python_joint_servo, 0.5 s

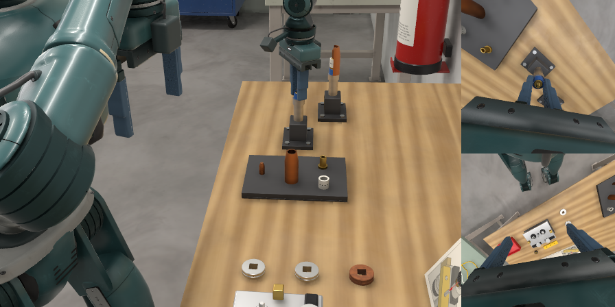R joints 103 18 -60 114 -62 114 -74, 285 -45 372, 0 0 -100, 0 100 0, 110. L joints 16 116 -49 105 110 -56 39, 278 558 125, 0 0 -100, -71 70 0, 21. Torso joints 447. Base. Camera 667 -611 695, -38 78 -51, 91 41 -4
right.servo_j([1.798, 0.318, -1.049, 1.996, -1.091, 1.992, -1.300])
right.gripper.move(0.110)
left.servo_j([0.278, 2.031, -0.847, 1.836, 1.928, -0.979, 0.689])
left.gripper.move(0.021)
torso.move(0.447)
base.move(0.000, 0.000, 0.000)

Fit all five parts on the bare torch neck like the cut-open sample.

left.servo_j([0.279, 2.030, -0.853, 1.836, 1.927, -0.973, 0.687])
left.gripper.move(0.036)
